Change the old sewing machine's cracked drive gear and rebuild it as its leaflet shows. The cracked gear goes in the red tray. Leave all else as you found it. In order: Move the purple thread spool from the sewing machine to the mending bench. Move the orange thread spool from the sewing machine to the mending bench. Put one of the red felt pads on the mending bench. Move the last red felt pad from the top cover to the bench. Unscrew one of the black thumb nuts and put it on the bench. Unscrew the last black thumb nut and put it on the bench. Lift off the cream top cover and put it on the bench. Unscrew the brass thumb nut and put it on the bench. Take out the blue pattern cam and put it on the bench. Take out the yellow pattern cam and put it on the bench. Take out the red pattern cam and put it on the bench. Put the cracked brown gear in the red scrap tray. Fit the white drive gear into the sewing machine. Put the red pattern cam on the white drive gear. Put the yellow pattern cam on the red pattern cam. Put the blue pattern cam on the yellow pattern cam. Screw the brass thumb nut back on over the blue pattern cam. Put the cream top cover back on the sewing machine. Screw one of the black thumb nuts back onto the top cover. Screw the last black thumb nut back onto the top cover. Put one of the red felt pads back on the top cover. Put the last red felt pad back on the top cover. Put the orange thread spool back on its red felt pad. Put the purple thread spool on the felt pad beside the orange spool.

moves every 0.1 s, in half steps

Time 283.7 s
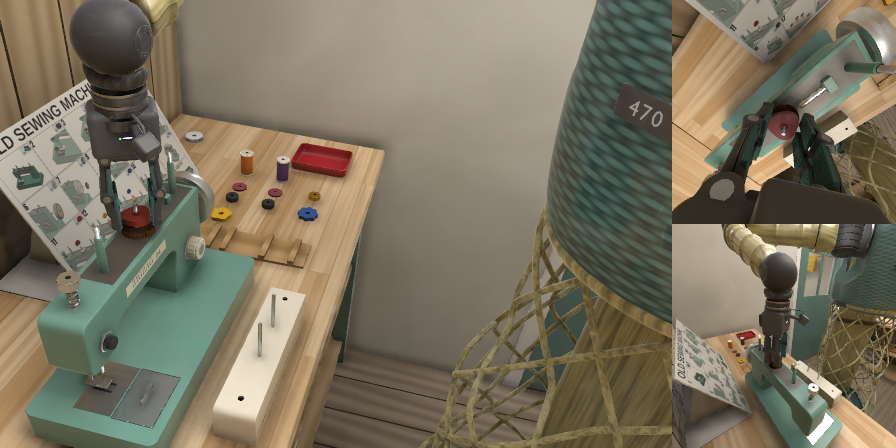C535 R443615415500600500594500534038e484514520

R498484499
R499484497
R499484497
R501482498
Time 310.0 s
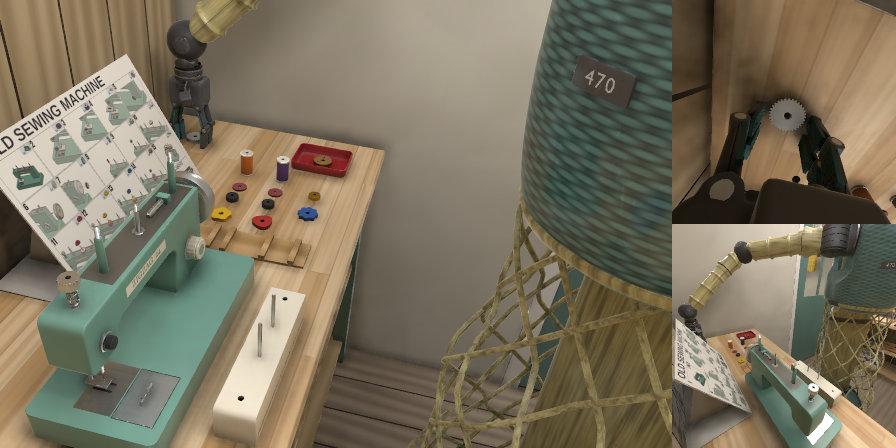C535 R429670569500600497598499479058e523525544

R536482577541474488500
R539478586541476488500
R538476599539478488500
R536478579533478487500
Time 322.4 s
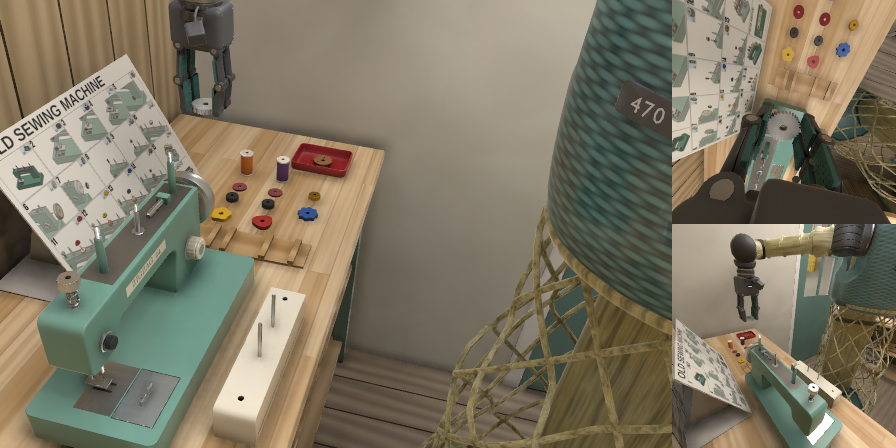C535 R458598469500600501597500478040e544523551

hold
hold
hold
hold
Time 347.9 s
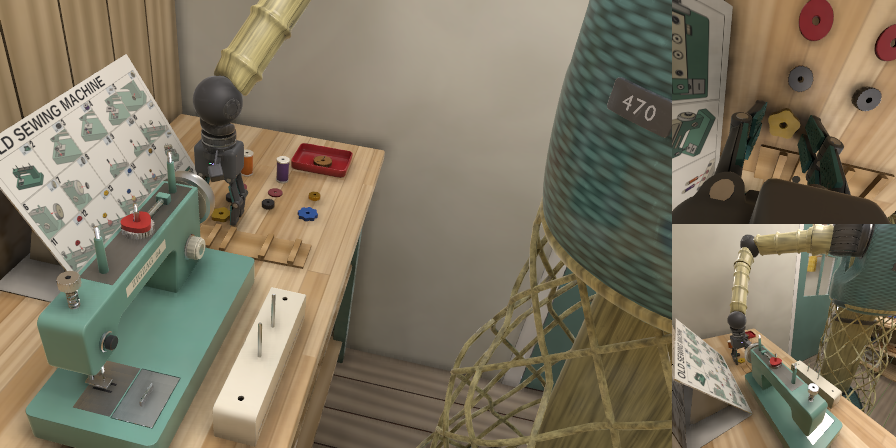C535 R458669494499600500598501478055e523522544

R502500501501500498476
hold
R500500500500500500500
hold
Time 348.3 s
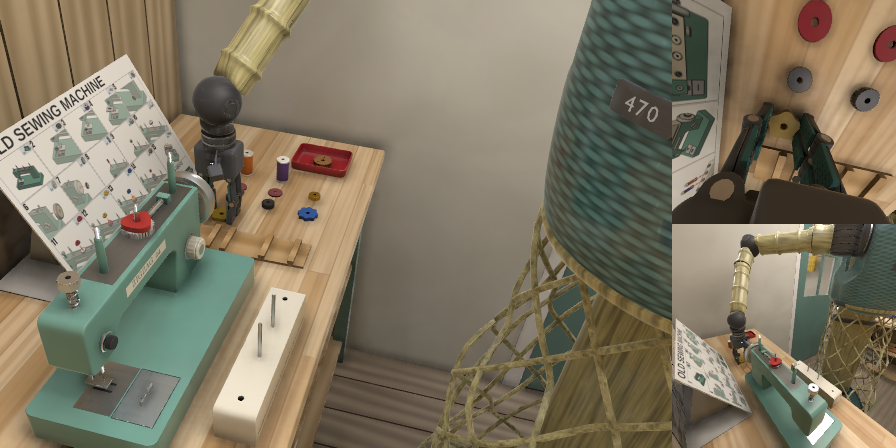C535 R458669494500600500598500478038e523522544

hold
hold
hold
hold
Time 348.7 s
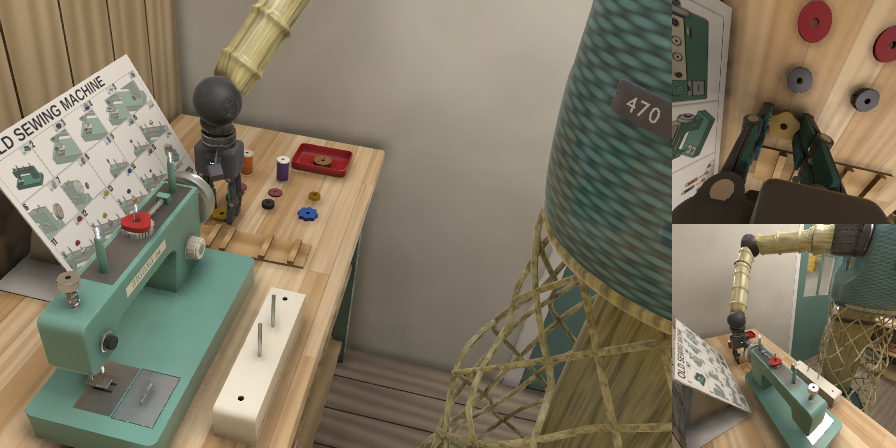C535 R458669495500600500598500478038e523522544

R499502502
hold
hold
hold
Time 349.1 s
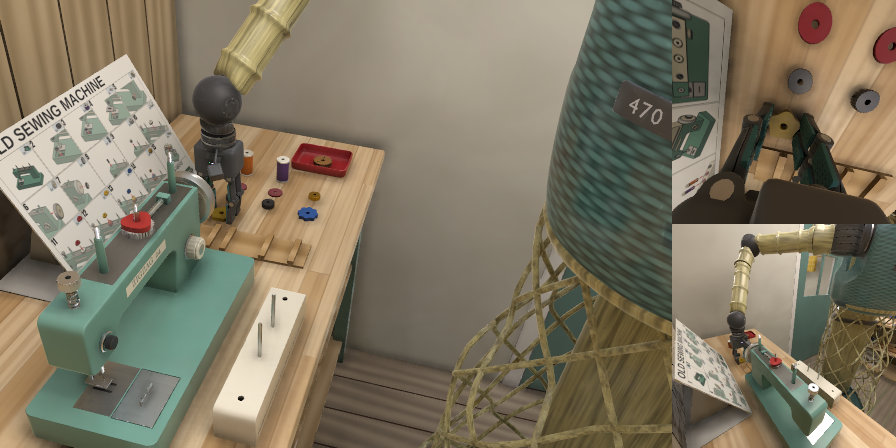C535 R458669495500600500598500478038e523522544

R500492500
R501480498
R501464498
R501452498
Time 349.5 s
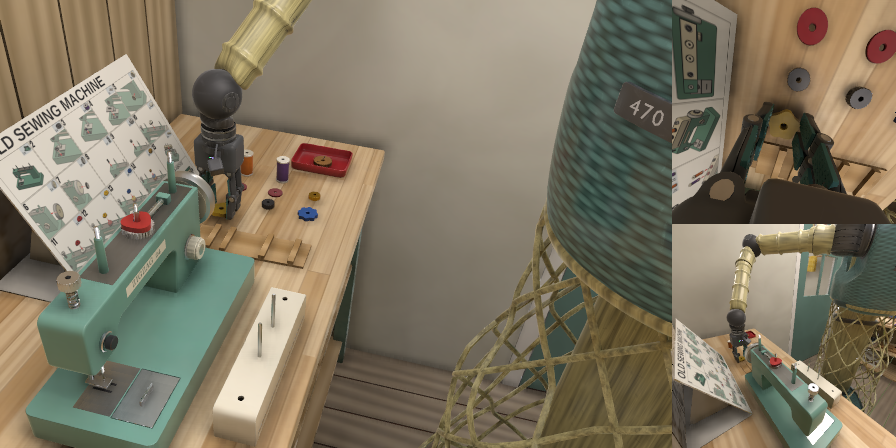C535 R458665495500600500598500478038e527522546

R501446498
R501444498
R501444496
R501442492
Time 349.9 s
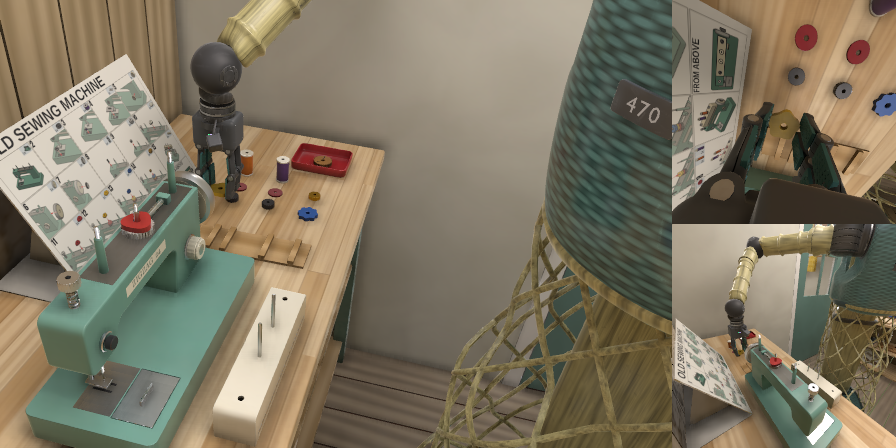C535 R458653495500600500598500478038e537522549

R503440486
R505438483
R505430472
R503420460e520494504
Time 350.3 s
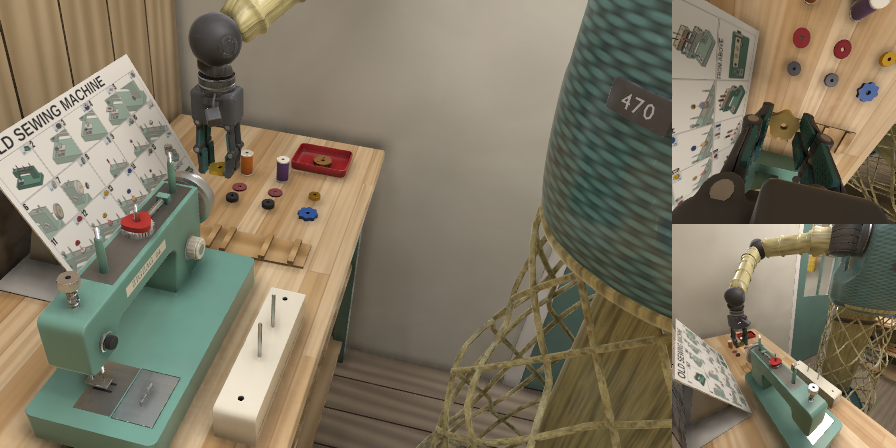C535 R458639492500600500598500478038e546522551

R502412456
R505408455
R505406455
R504404452
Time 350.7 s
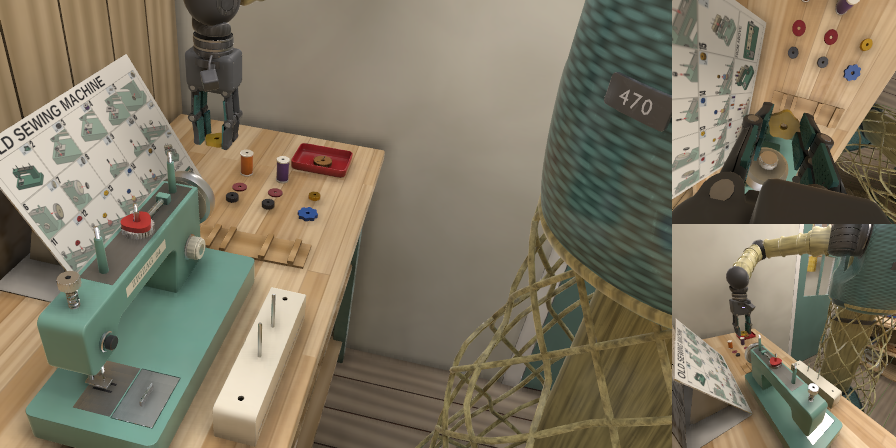C535 R459619483499600500598501478038e550522552

R499412442
R494424433
R485440423
R480458415
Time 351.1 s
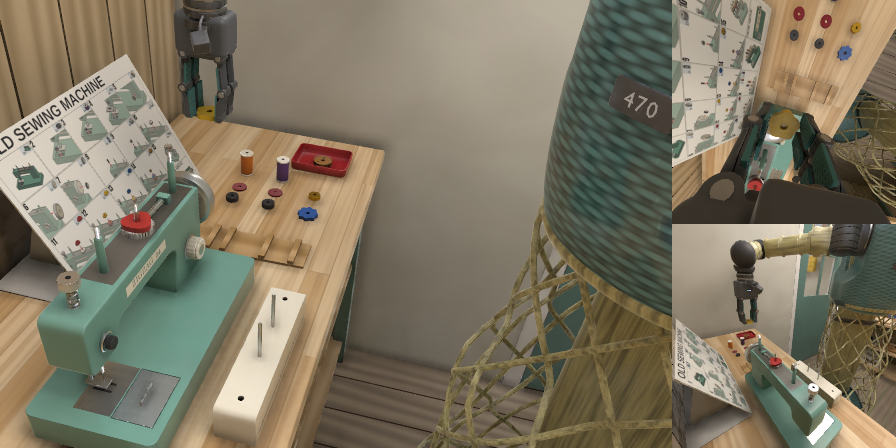C535 R458601469499600500598501478038e544522550

R476476409
R472488407
R470496408
R470502408
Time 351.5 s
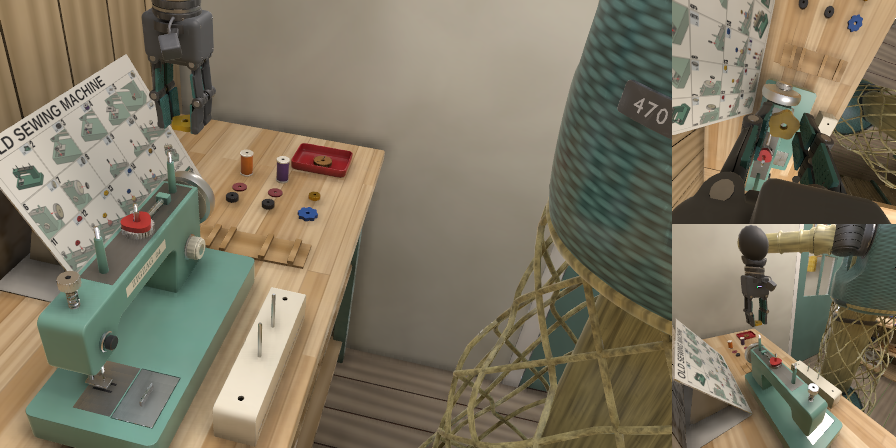C535 R453597448500600501598500478038e522520544

R471502405
R474498404
R478496409
R483496418
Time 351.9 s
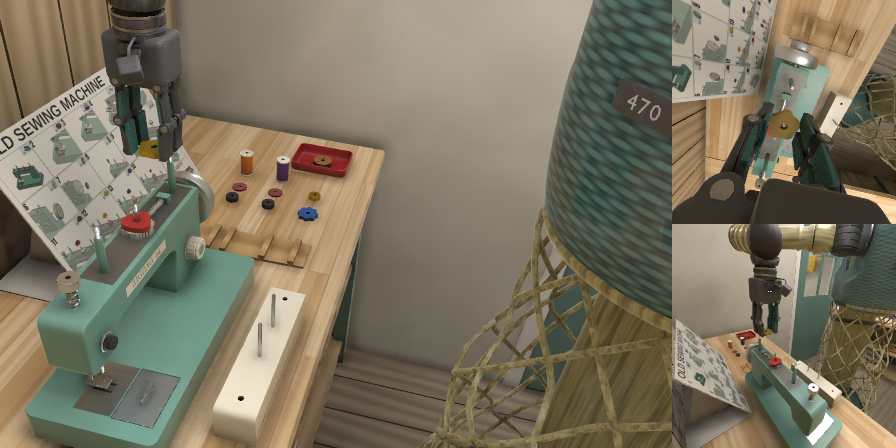C535 R446598428500600500598500478038e500516532

R488500433
R489508451
R492518471e474506479
R493526484
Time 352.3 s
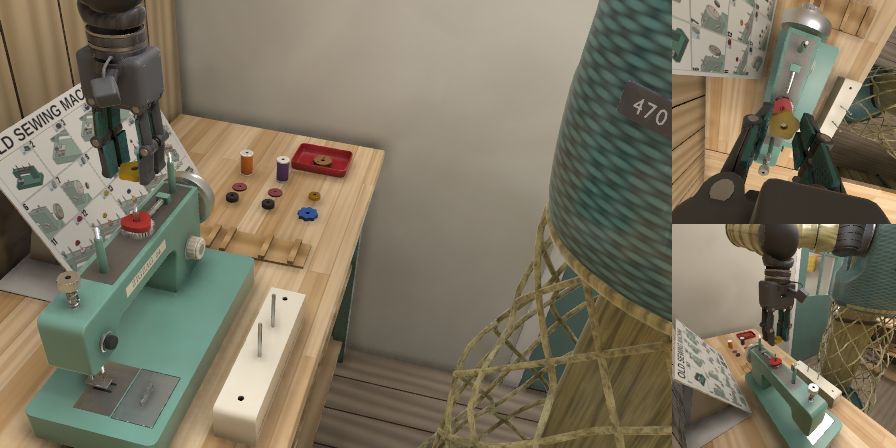C535 R444600416500600501598500479038e490515524

R496530494
R499528497
R503526497
R506522496
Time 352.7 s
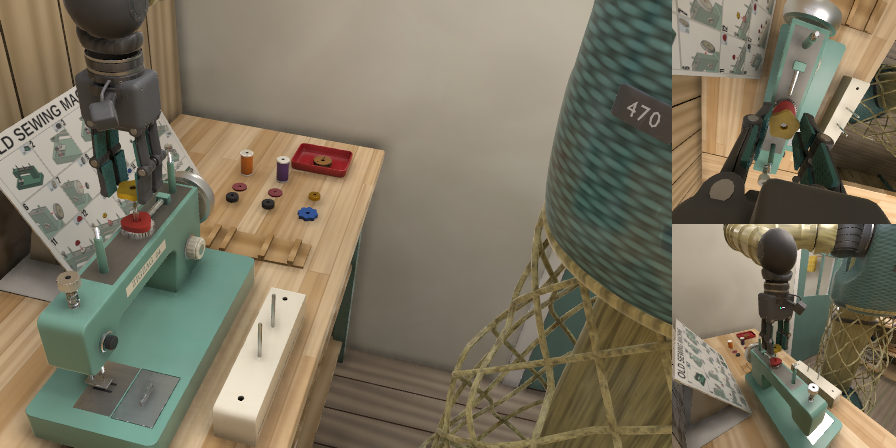C535 R443606416500600500598500478038e488516523

R503512497
R500504500
hold
hold
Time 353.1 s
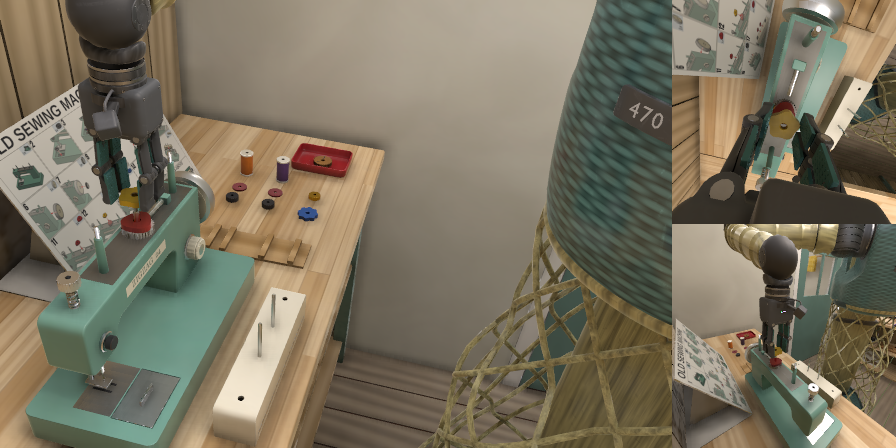C535 R444608416500600500598500478038e487517523

hold
hold
R501496498
R501496498
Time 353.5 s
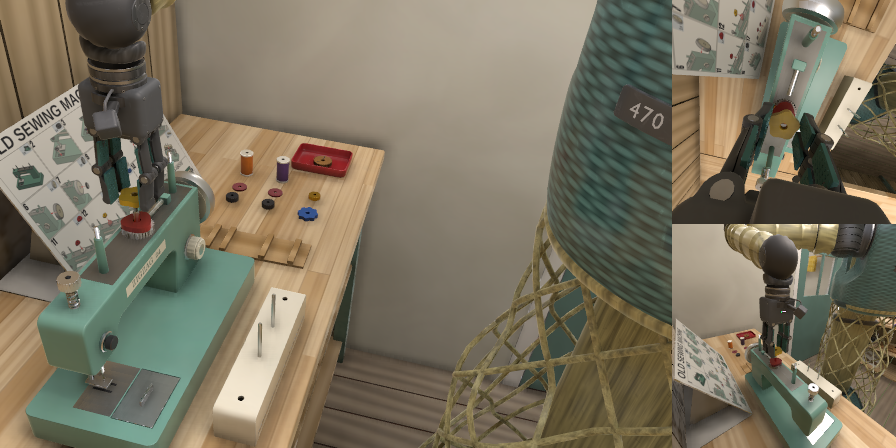C535 R444608416500600500598500478038e487517523

hold
hold
R501502496
R501506496
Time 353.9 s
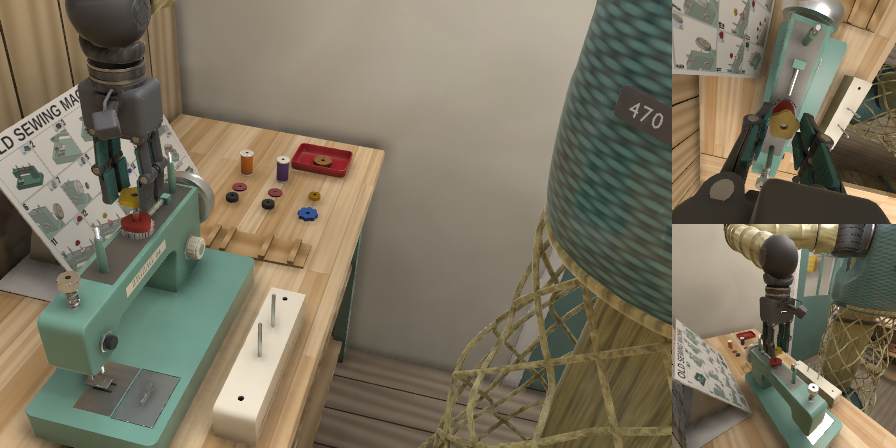C535 R444608415500600500598500478038e487517522

R501508498
R501508498
R501508498
R501508498
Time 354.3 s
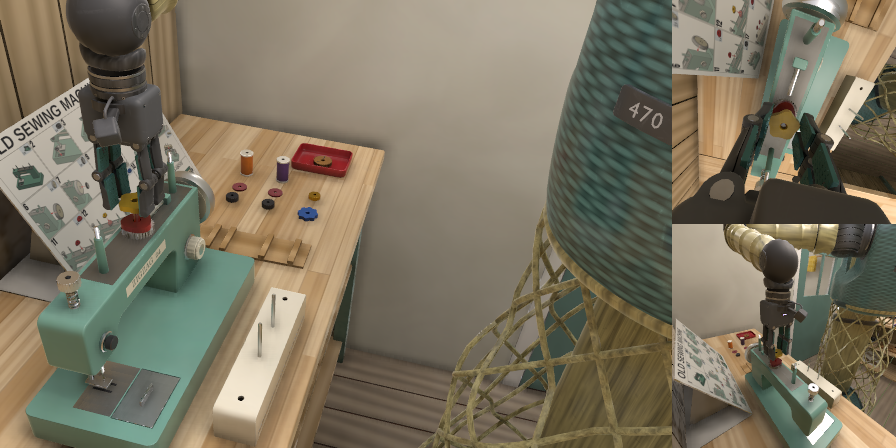C535 R444610415500600500598500478038e486517522

R500508500
R502508501
R502508501
R501508498
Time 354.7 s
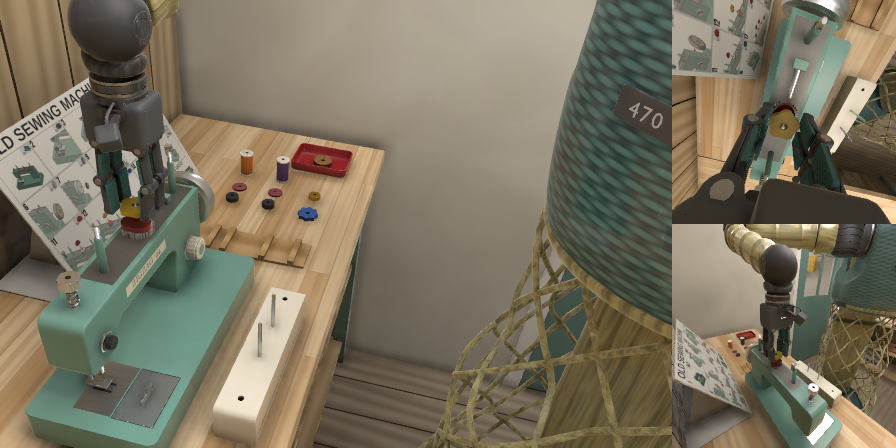C535 R444612415500600500598500478038e486517522

R501504498
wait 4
R500500500
hold
hold
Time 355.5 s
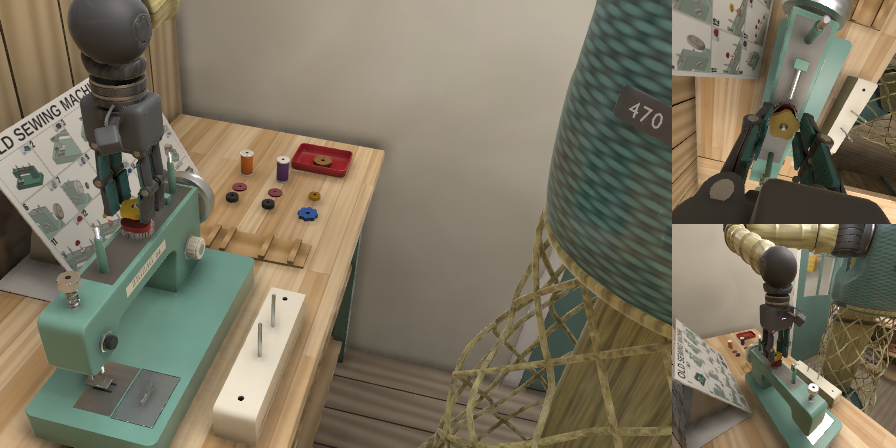C535 R443613416500600500598500478038e486517521

hold
R501506498
R501512498
R500516500
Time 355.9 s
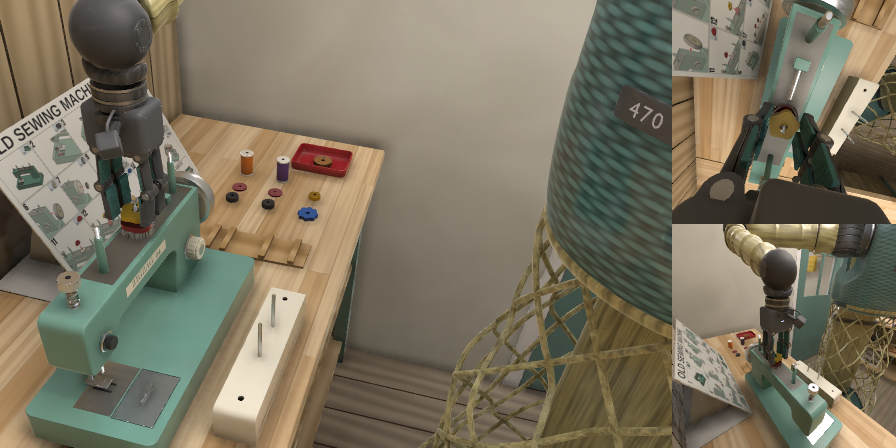C535 R443615415500600500598500478038e486517521

R500514500
R502514501
R503512499
hold
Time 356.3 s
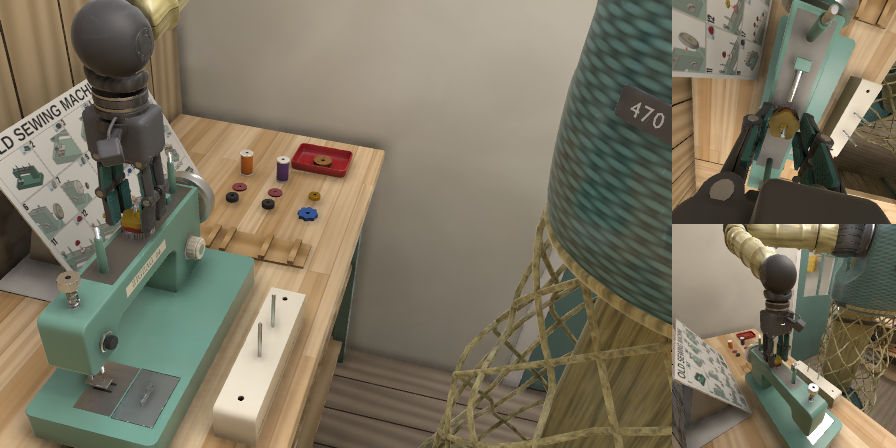C535 R444616415500600500598500478038e485518521

hold
R500506500
R500502500500500500517
hold
